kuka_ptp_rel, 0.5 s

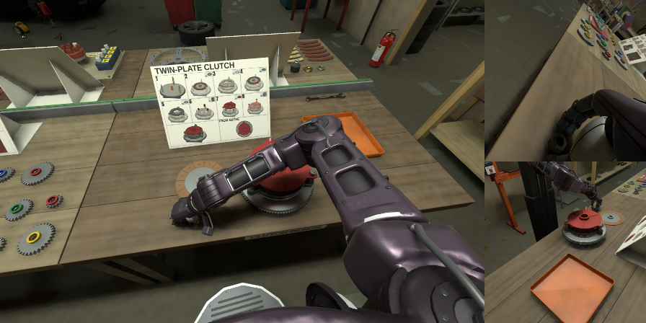R joints 76 19 -116 107 42 -33 38, 377 92 863, 0 0 -100, 28 96 0, 30, tips 13 18 105, 20 60 105, 6 61 105, -8 35 53, -18 33 47. Torso joints 734. Base. Head -13 52. Camera 124 -19 1448, 60 -14 -79, -23 -97 0

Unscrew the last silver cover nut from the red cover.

PTP_REL {A1 2.07, A2 0.23, A3 -0.21, A4 2.00, A5 0.71, A6 -0.66, A7 1.20}
SET_ring({ring_x 0.0, ring_y -1.2, ring_z 1.1})
SET_little({little_x 0.8, little_y 0.0, little_z 2.9})
